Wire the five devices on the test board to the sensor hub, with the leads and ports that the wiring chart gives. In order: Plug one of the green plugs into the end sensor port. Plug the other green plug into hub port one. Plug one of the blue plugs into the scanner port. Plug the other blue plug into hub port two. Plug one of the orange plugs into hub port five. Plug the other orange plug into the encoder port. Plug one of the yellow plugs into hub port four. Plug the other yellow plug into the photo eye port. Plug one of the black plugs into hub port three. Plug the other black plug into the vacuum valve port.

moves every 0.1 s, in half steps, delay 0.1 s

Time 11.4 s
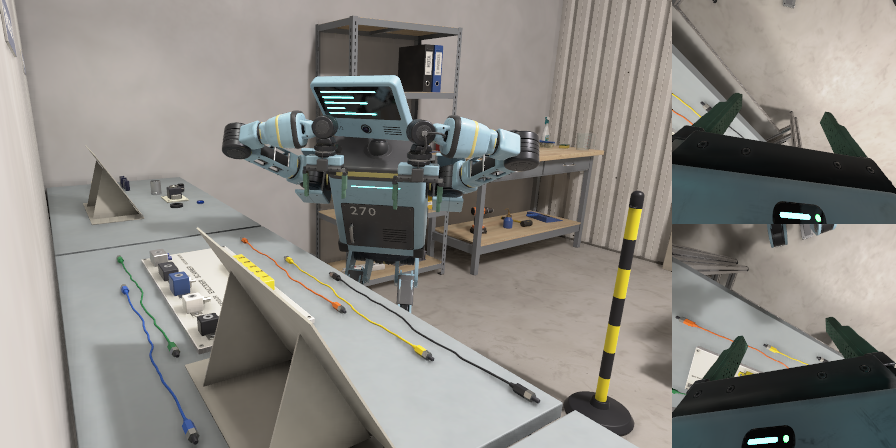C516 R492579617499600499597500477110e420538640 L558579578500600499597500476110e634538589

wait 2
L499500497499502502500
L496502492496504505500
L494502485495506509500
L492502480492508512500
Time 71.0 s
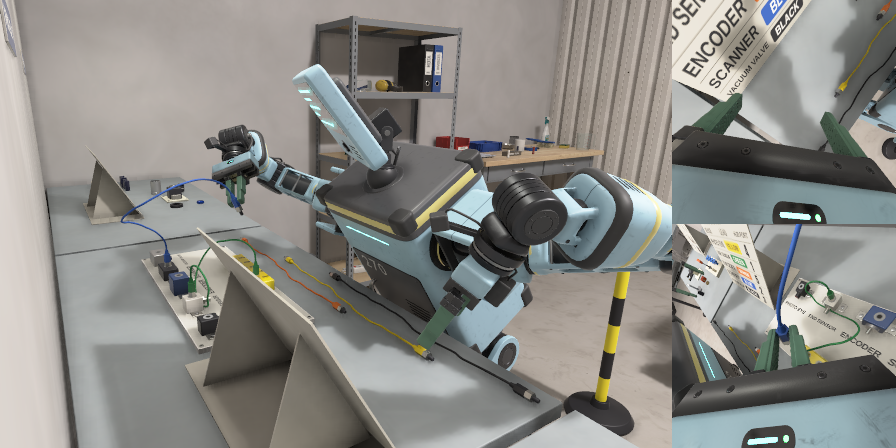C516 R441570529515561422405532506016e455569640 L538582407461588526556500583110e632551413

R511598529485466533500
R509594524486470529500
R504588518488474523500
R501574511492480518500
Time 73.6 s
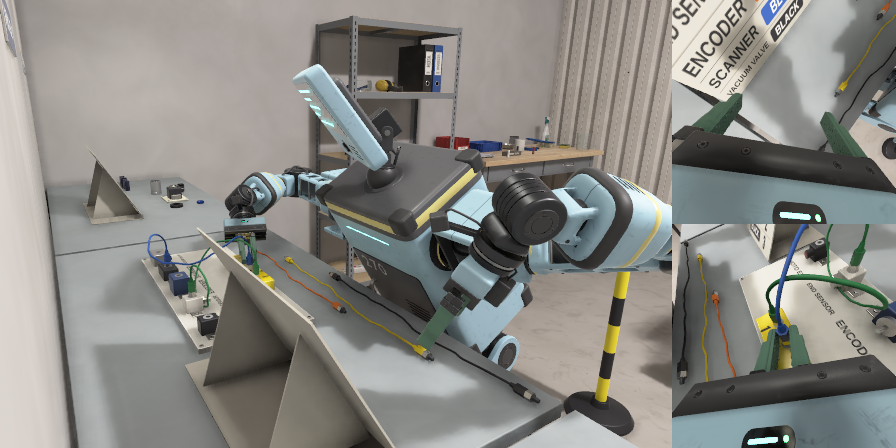C516 R446606537523556421404499472016e469573649 L538582407461588526556500583110e632551413

R500510500
R500512500
R500512500
R500512500
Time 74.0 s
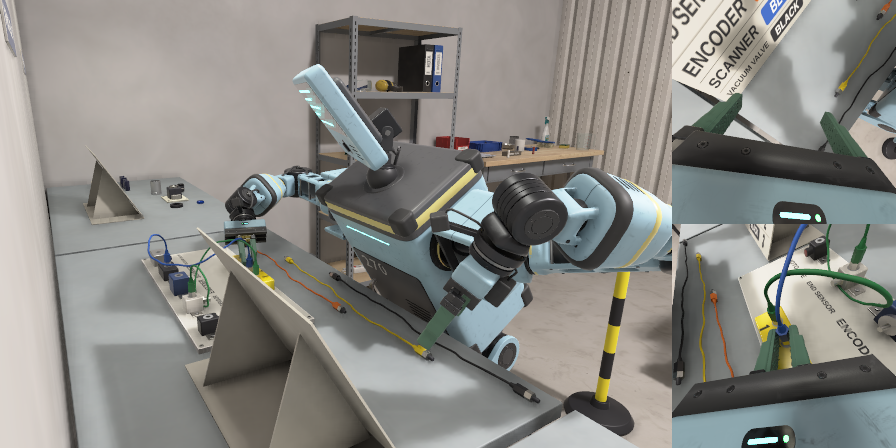C516 R446607537523556420404499472016e469573649 L539582407461588526556500583110e632551413

R500514500
R500516500
R498518499e496508499 Le502500501
R498516499
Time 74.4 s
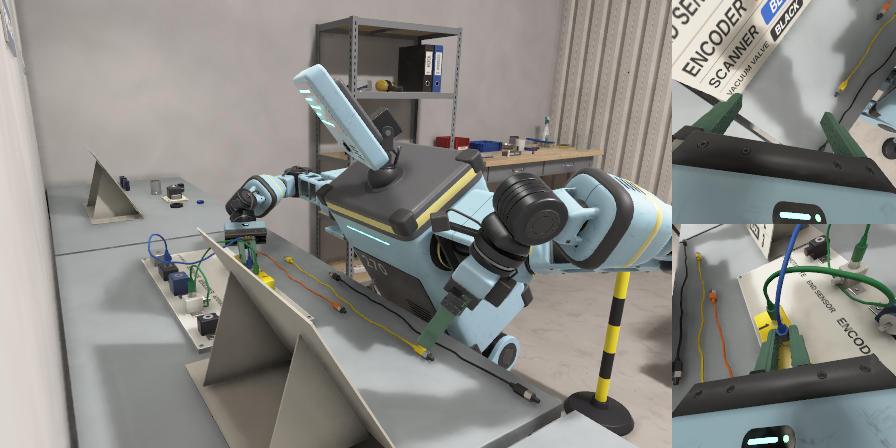C516 R446608537523556420404499472016e469574649 L539582407461588526556500583110e632551413

hold
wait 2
R500508500
R500504500
R500500500
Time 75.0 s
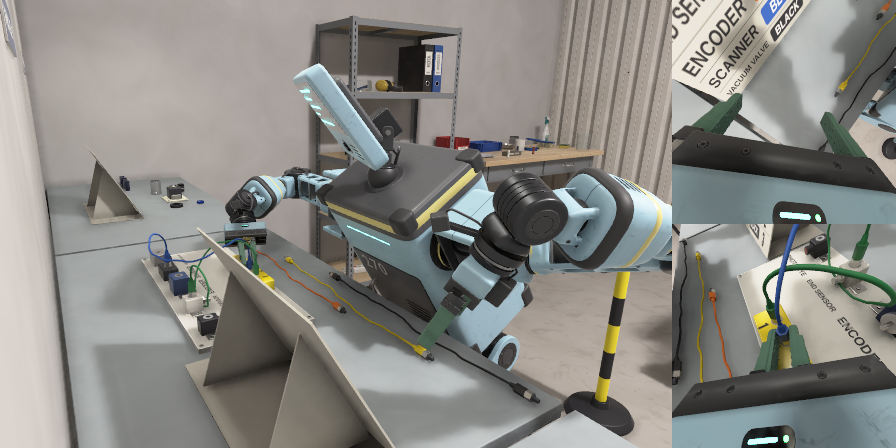C516 R446608537523556420404499472016e469574649 L539582407461588526556500583110e632551413

R500498500
hold
hold
R500498500500500500510
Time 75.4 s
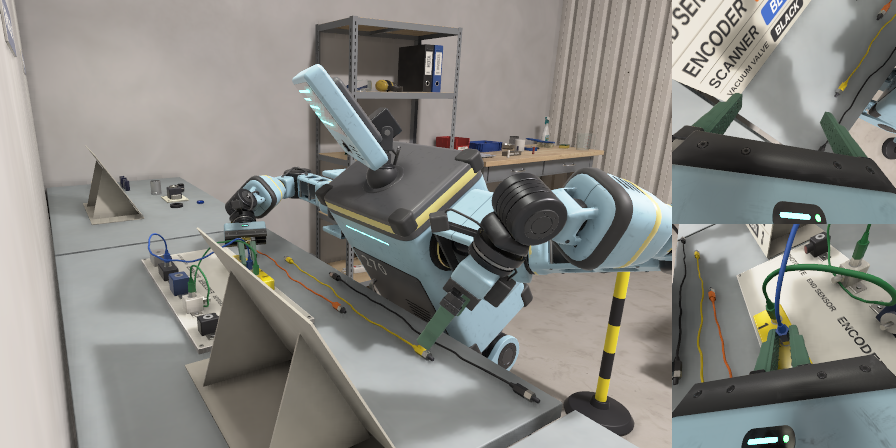C516 R446608537523557421404499472016e468574649 L538582407461588526556500583110e632551413

R500498500500500500508
hold
hold
R495492513
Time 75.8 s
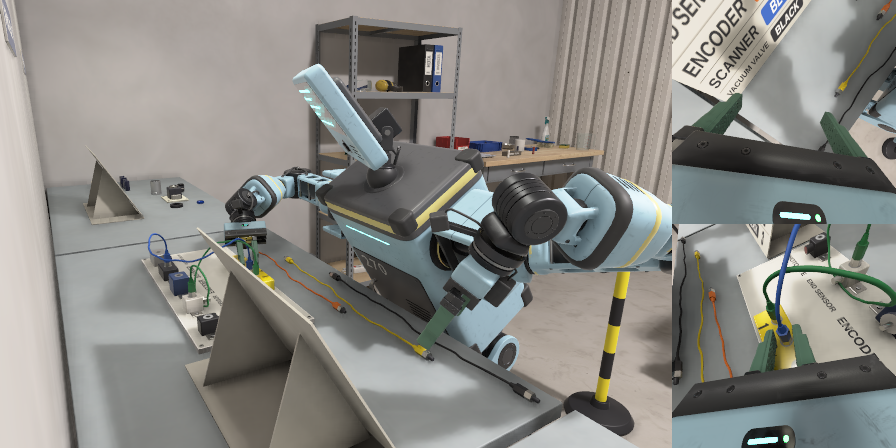C516 R446608537523557421404499472024e468574649 L538582407461588526556500583110e632551413

R491476533
R484460554
R479446573
R477440585e547508518
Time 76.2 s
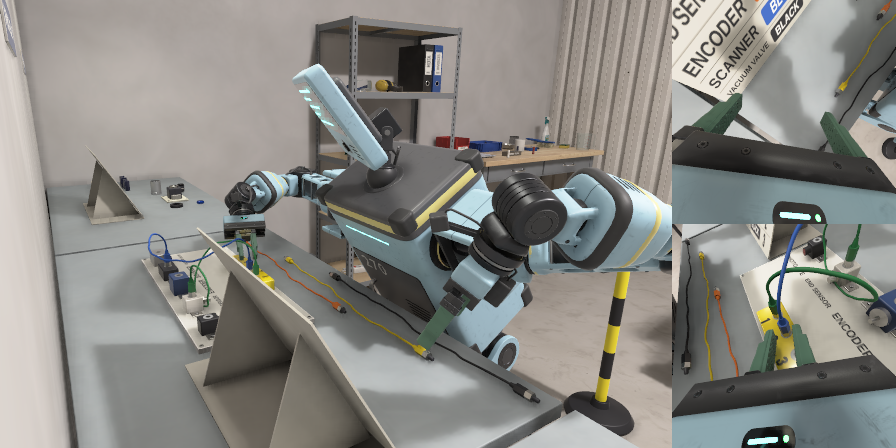C516 R443602546523557421404499472024e477574653 L538582407461588526556500583110e632551413

R475438586502498501500e538510513
R478444577509498503503e517506506
R484458558522496510500
R490474535531494513500
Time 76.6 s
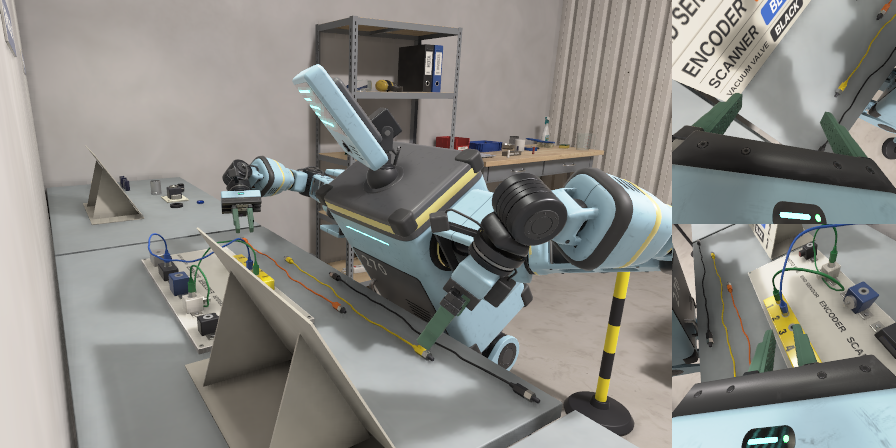C516 R438589564522561424404498471027e481575654 L538582407461588526556500583110e632551413

R495490513535494514500
R499500502533496514500
R500502500528496512500
R500500500518496508500
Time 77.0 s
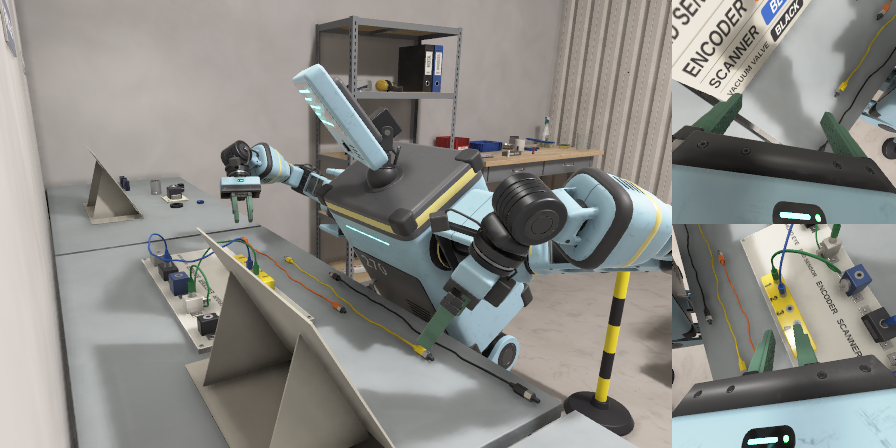C516 R437587567517580442406496467027e474572651 L538582407461588526556500583110e632551413

hold
R500502500502500501500
hold
R500500500
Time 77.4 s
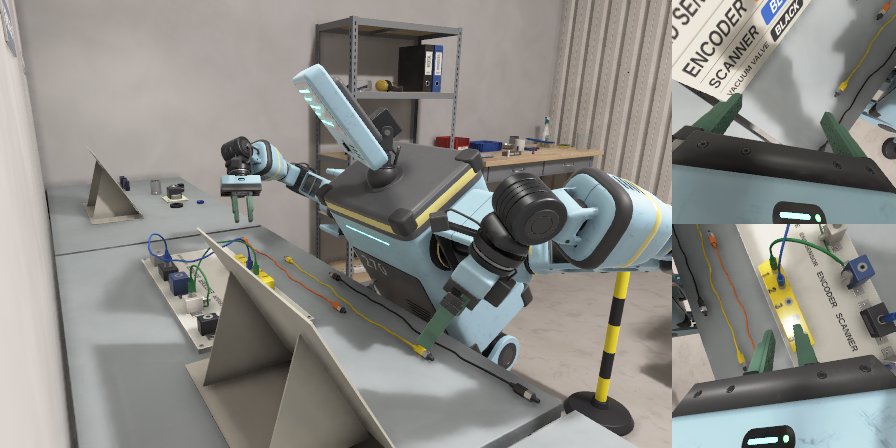C516 R437587567515584447406496466027e473572651 L538582407461588526556500583110e632551413

B499499500
B496496500
B493491500
B489487500
B485483500
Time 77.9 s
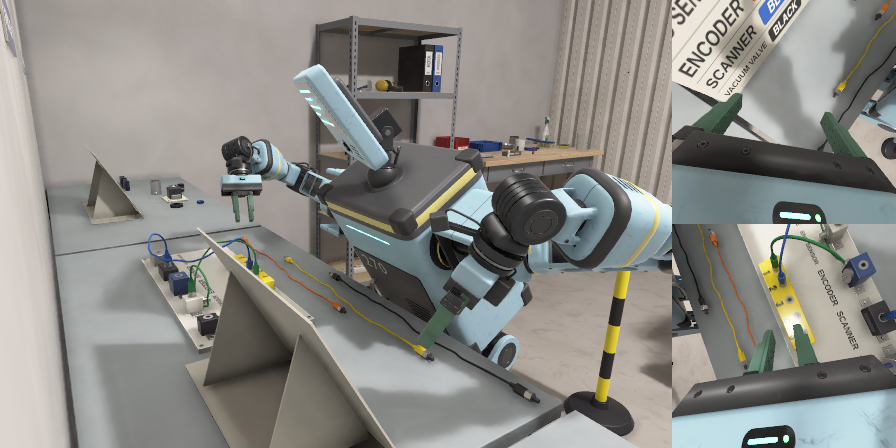C516 R437587570515584447406496466027e473572655 L539582410461588526556500583110e633551418

B481479501
B478475501
B475472500
B473469500
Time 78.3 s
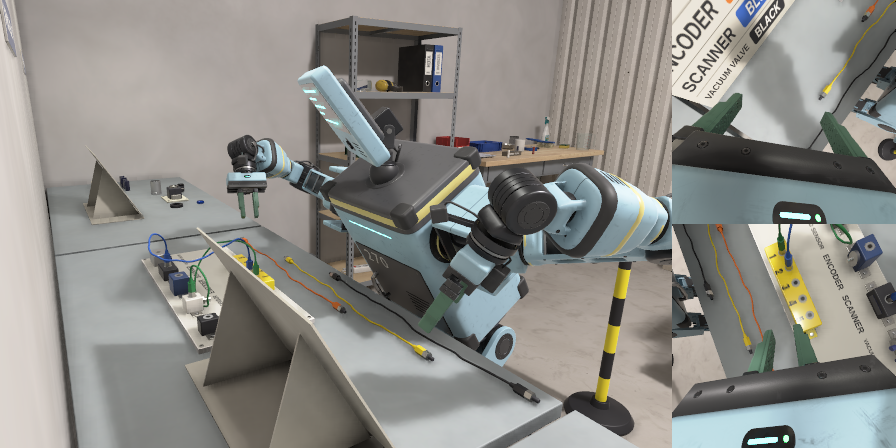C516 R440587583515584447406496466027e476572669 L542582423461588526556500583110e636551432

B471467500
B470465501
B469464501
B468464501
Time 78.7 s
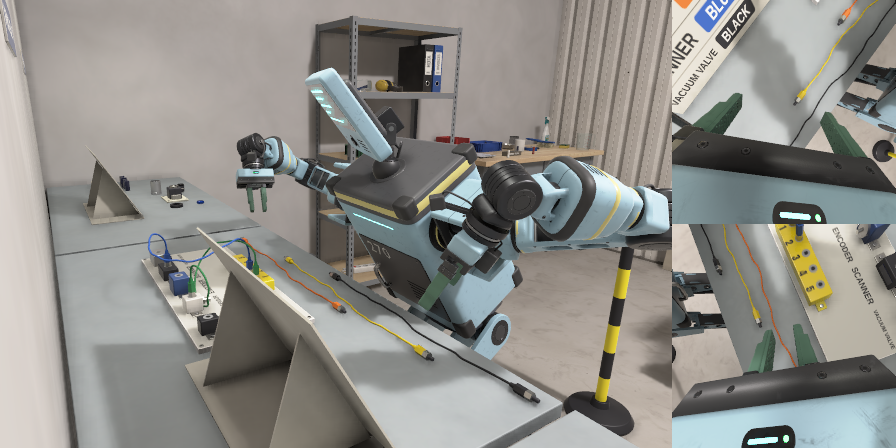C516 R443587602515584447406496466027e479572689 L545582443461588526555500583110e640551452

B467463500
B468463500
B469464500
B470466501
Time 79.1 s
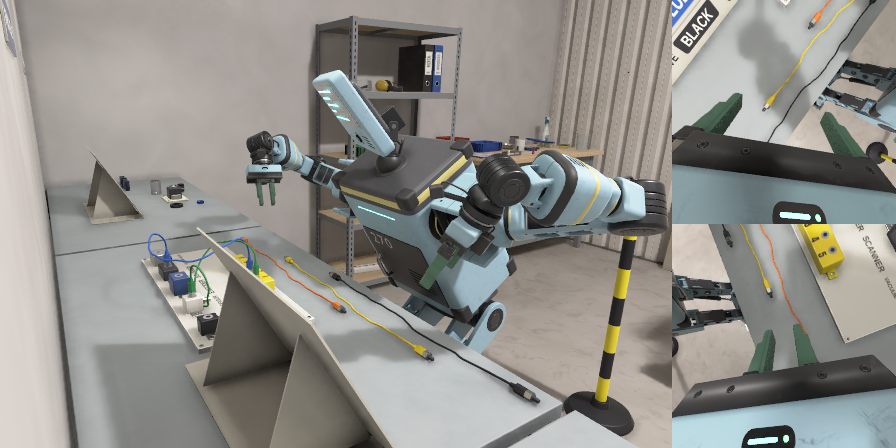C516 R447587624515583447406496466027e483572710 L549582465461588526555500583110e643551474

B471468501
B474470501
B477473500
B479477500
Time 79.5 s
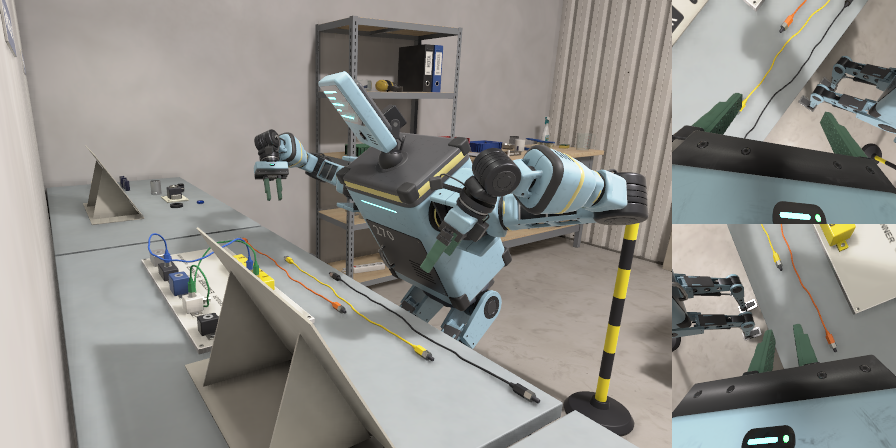C516 R450587642516583447406495465027e485572728 L553582483461588526555500583110e647551491

B482480500
B486484500
B490488500
B493493500
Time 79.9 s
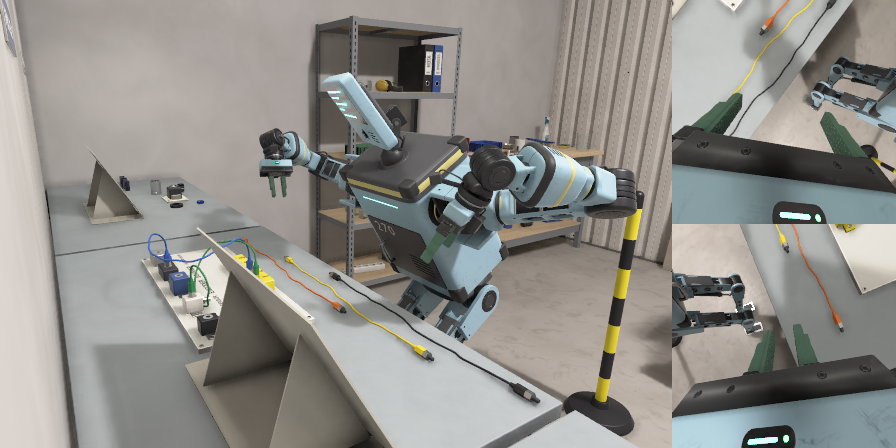C516 R452587653516583447406495465027e487572737 L555582494461588526555500583110e649551501

B497497500
hold
hold
hold
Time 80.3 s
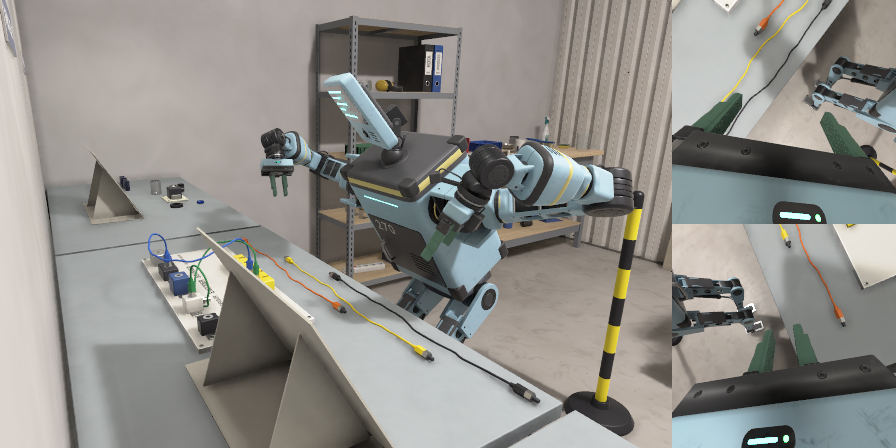C516 R452587654516584447406496465027e488572738 L555582495461588526555500583110e649551502

hold
hold
hold
hold
